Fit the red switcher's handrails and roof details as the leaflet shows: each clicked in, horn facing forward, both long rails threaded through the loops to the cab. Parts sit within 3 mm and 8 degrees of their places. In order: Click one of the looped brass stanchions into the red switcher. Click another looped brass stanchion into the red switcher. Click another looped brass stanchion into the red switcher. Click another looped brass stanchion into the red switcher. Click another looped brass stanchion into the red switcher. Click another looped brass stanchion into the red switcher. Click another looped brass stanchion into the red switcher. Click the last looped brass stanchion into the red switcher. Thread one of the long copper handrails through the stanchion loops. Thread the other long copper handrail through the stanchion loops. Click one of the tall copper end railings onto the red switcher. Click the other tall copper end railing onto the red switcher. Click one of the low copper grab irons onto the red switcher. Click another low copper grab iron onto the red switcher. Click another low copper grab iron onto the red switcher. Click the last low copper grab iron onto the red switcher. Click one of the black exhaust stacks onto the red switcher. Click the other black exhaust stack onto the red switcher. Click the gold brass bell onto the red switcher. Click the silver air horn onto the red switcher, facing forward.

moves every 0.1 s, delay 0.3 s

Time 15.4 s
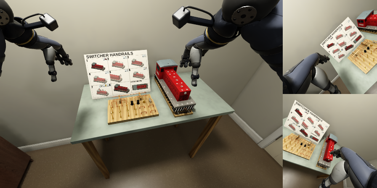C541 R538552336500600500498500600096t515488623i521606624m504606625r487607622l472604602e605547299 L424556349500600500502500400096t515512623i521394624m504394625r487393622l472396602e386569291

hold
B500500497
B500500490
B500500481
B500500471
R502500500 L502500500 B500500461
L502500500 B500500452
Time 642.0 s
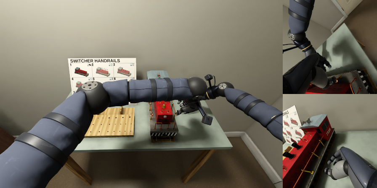C541 R556623370426559469484529594004t515532625i516560625m506543574r490540566l479539559e615580285 L548611343464590526410474465018t515476624i515430625m506456574r490460566l479461560e465557311

L500499500
L500498500
L500496500
L499494499
L498491499
L498488499e498490501
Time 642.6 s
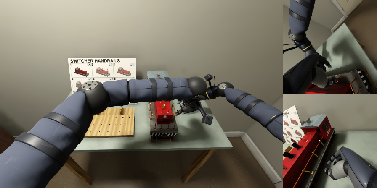C541 R556623370426559469484529594004t515532625i516560625m506543574r490540566l479539559e615580285 L548610343464590526410474465018t515476624i515430625m506456574r490460566l479461560e465557311

L498486499
L497486499
L496487499
L497490500
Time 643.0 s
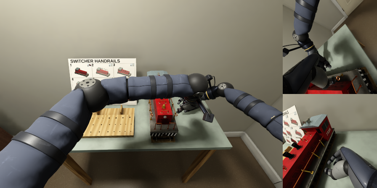C541 R556624370426559469484529594004t515532625i516560625m506543574r490540566l479539559e615580285 L548606343464590526410474465018t515476624i515430625m506456574r490460566l479461560e464555312

L499494500
hold
L500499499
hold
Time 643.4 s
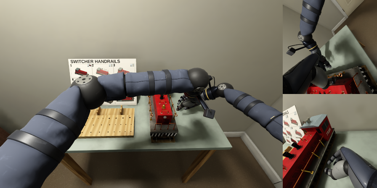C541 R556624370426559469484529594004t515532625i516560625m506543574r490540566l479539559e615580285 L547602342464590526410474465018t515476624i515430625m506456574r490460566l479461560e463553312

hold
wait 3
R503498500t499493500i499508500 L499494500500500499500t500509500i500491500
R506497500t499491500i499510500 L499487499500500498500t500511500i500490500
R509495499501501499500 L499481498501500497500
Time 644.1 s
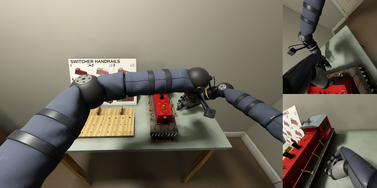C541 R556624370426559469484529594004t515532625i516560625m506543574r490540566l479539559e615580285 L546602342464590526410474465018t515476624i515430625m506456574r490460566l479461560e463553312

R511494499 L499477498501500497500t500503500i500498500
R514493499502501499500i500501500 L497474498501500497500t500508500i500492500e491481500
R515493499502501499500t501498500i500502500 L493475498500501496500t500516500i500484500e486476500
R515491498502502498500t501490500i500510500 L481481499500501496500e474483502
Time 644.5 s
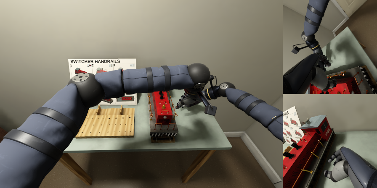C541 R559622370426560470485529595018t514524625i515570625m507543574r490540566l479539559e616579284 L546595342467591527409478465033t515486624i515420625m506456574r490460566l479461560e461550312

R514488497t501482500i500518500 L469487501500500496500e463494504
R514486496501502499500t500476500i500523500 L462489502500500496500e456499504
R513486495502502498500t500474498i500524498 L460490502500501495500e454500501
R514486495t500481498i500517498 L459490501500501495500
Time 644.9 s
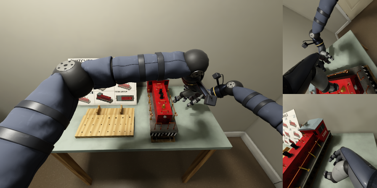C541 R566618369427562473487526596032t515515625i515580626m506543574r490540566l479539559e619576281 L539586342473592528408483466055t515501624i515405625m506456574r490460566l479461560e450542313

R514485495502501499500 L458490501500500496500t500503500i500497500
R514484495502502499500 L458491504500500496500t500510499i500490498
R513486495501502498500 L457494506500500496500
R511486495501501498500 L457499508500500496500i500494499
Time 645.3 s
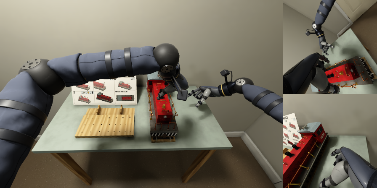C541 R571612368427564476490525596070t515489623i515605624m506543574r490540566l479539559e623573276 L524581342479594529406490467057t515502624i515404625m506456574r490460566l479461560e429542313

R511487496502501499500 L458504510500501497500
R510489497 L459505511500501497500e462509485
R510491497501501499500 L461504511500500497500e463508483
R508493498 L462504510501500497500e468509483
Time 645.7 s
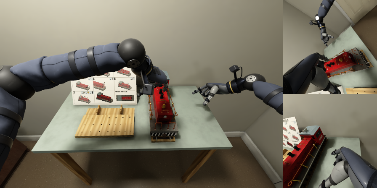C541 R578605366428567480493522597072t515488623i515605624m506543574r490540566l479539559e626570272 L503580346486594530406496467072t515512623i515394624m506456574r490460566l479461560e411547308

R505495498 L464505509500500497500e470510482
R503496499 L466504509500500497500
L469504509500500498500
L473502508500500498500
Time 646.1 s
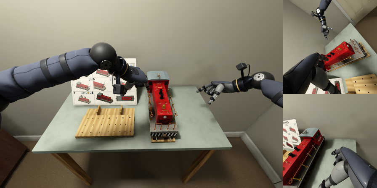C541 R581603365429568481494521598072t515488623i515605624m506543574r490540566l479539559e627569271 L489583350490595530405501468072t515512623i515394624m506456574r490460566l479461560e396552300

L477502506500500498500
L481502505
L485503504500500499500
L491501503
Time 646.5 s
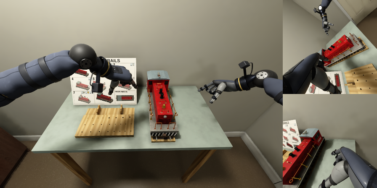C541 R581602365429568481494521598072t515488623i515605624m506543574r490540566l479539559e628568270 L475583354494595530405505468072t515512623i515394624m506456574r490460566l479461560e388554294

L497500501
hold
hold
hold
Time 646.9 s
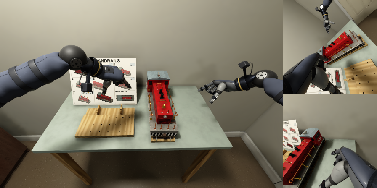C541 R581602365429568481494521598072t515488623i515605624m506543574r490540566l479539559e628568270 L471584355495595530405506468072t515512623i515394624m506456574r490460566l479461560e385555292

hold
hold
hold
hold
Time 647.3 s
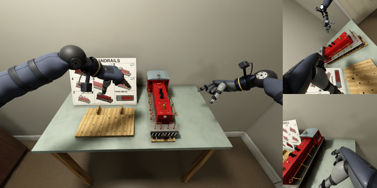C541 R581602365429568481494521598072t515488623i515605624m506543574r490540566l479539559e628568271 L471584355495595530406505468072t515512623i515394624m506456574r490460566l479461560e385555292

hold
hold
hold
hold
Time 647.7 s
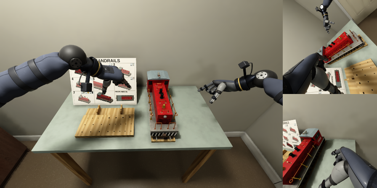C541 R581602365429568481494521598072t515488623i515605624m506543574r490540566l479539559e628568271 L471584355495595530406505468072t515512623i515394624m506456574r490460566l479461560e385555292

done
